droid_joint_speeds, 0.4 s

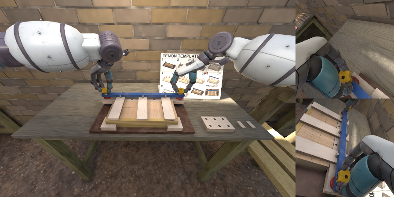R joints 128 45 -82 95 113 -69 -36, 760 -99 128, 0 0 -100, 11 99 0, 27, tips 22 33 153, 30 81 154, 6 80 154. L joints 146 54 -102 115 73 -113 128, 701 322 130, 0 0 -100, -27 -96 0, 28, tips 22 -36 153, 30 -84 154, 6 -85 154. Torso joints 277. Camera 265 13 420, 79 12 -60, 15 -99 0

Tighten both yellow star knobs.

[0.11, 0.13, -0.14, 0.31, -0.54, 0.34, 1.14, 0.91, 0.001, 0.003, -0.001, 0.002, -0.001, -0.001, 0.000, 0.000, 0.000, 0.00, 0.24, 0.04, 0.22, -0.29, 0.44, -0.84, 0.91, 0.001, -0.018, -0.005, 0.000, 0.011, -0.003, 0.000, 0.005, 0.000, 0.000]
